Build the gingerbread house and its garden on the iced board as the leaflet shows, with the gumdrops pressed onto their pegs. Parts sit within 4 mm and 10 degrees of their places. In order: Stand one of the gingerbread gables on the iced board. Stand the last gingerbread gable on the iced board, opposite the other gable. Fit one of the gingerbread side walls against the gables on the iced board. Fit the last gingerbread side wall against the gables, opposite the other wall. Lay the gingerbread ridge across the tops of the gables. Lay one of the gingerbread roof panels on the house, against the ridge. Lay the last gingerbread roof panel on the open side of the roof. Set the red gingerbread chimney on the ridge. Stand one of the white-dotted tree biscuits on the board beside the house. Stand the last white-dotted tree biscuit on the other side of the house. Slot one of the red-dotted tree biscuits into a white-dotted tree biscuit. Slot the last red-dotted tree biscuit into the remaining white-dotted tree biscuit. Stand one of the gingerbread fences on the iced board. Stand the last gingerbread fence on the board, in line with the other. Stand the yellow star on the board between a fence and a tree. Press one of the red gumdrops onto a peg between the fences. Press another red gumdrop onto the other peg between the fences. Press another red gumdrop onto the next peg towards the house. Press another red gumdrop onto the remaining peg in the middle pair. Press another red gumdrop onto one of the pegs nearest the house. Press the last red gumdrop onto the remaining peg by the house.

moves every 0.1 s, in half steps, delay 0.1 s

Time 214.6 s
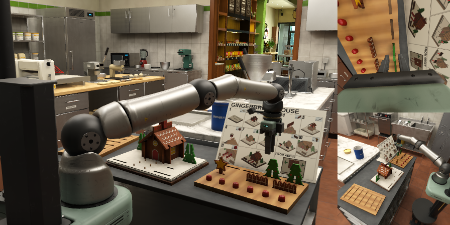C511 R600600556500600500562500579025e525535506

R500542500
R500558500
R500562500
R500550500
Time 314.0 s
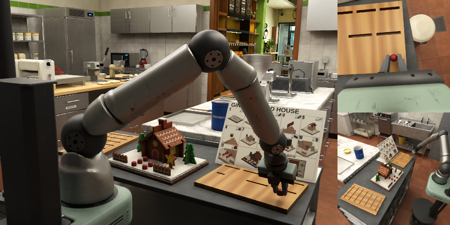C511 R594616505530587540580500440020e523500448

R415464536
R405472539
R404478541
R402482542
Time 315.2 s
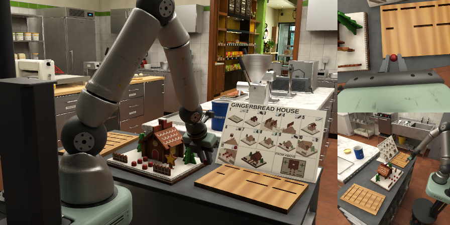C511 R534601536530587540580500440020e490473474

R424486571
R434488567e439494552
R443488562
R450490561
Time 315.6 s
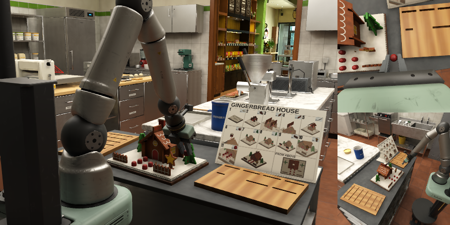C511 R517598551530587540580500440020e475470487

R450492561
R451494559
R450498564
R443504573
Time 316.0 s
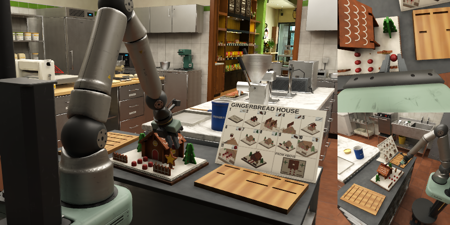C511 R507596564530587540580500440020e460471498

R440518576
R444534569
R454548557
R468556539
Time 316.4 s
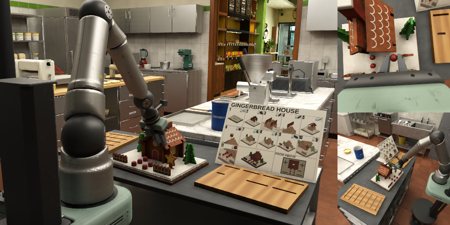C511 R494600580530587539580500440020e444478512

R482558522
R491550511
R496534504
R497514503
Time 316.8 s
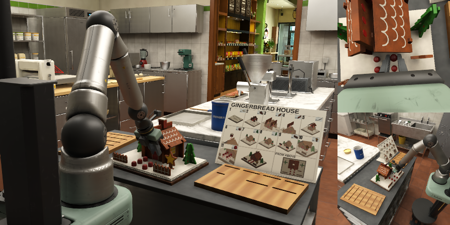C511 R489612586530587539580499440020e449485520

hold
hold
hold
hold
R501500499
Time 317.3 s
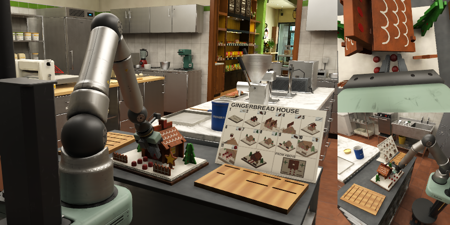C511 R489614586530587540580500440020e451485521

hold
R501500499
hold
hold
R500512500
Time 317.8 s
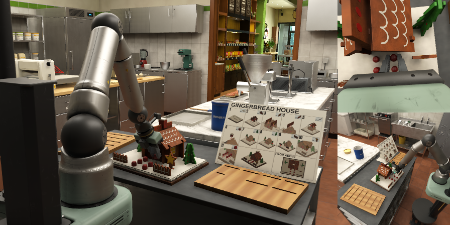C511 R489614586530587540580500440020e451485521

R500524500
R500524500
R499516501
R500514500
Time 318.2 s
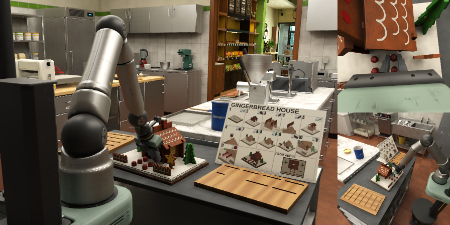C511 R489618586530587540580500440020e455487523

R500514500
R500514500
R501514499
R501516499e517508503
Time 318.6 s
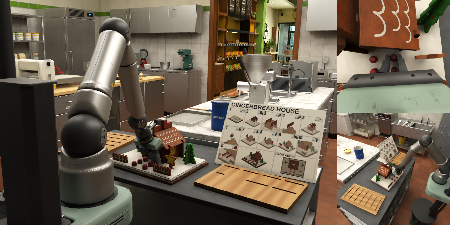C511 R489620586530586540580500440020e457489524

hold
hold
hold
R501504499
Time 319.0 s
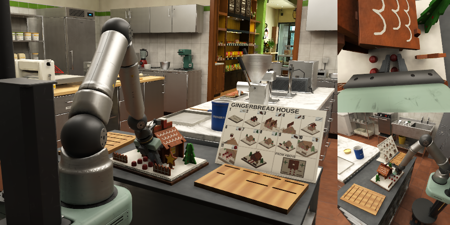C511 R489621586530586541580500440020e459489524

R501498499
R501496499
hold
hold
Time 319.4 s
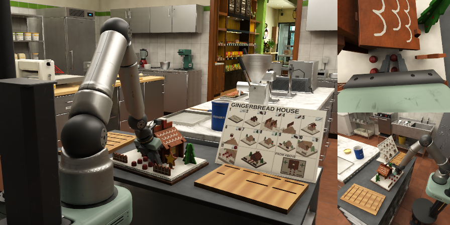C511 R489621586530587540580500440020e458489524

R501494499500502500512
hold
hold
hold
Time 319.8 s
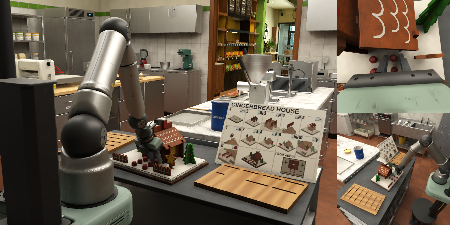C511 R489620586530587540580500440032e457488523

R496492496
R489474486
R480452472
R470436459
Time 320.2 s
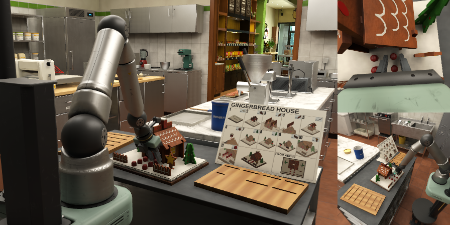C511 R488617584530587540580500439032e455486521

R467436457500500500540
R471448464500500500540
R478460471500500500540e448474459
R480464472499500499539e435482465
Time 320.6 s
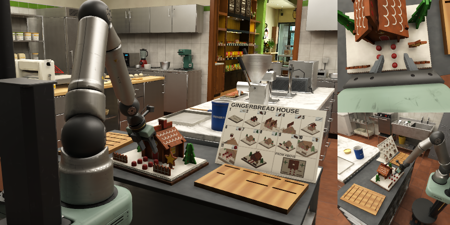C511 R482604576530587540580500440071e443476509

R481462474
R481458477500500500500
R484458477e429496457
R486458480e448494459
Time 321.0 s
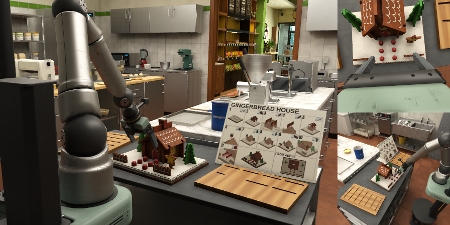C511 R477595570530587540580500440110e426473501

R491466487e461496468
R496476496e474500481
R501488499
hold
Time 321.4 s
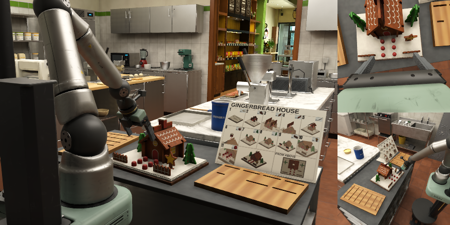C511 R475587567530587540580500440110e417472493

hold
hold
hold
hold
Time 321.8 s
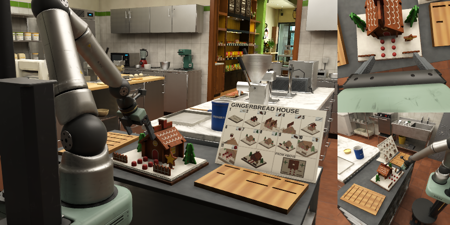C511 R475587567530587540580500440110e417472493

hold
hold
hold
hold
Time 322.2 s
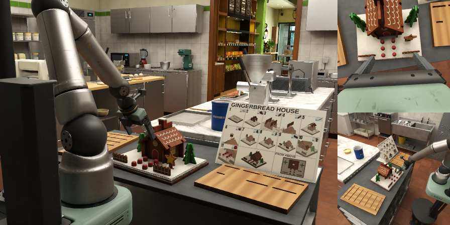C511 R475587567530587540580500440110e417472493

hold
hold
hold
hold
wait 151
done
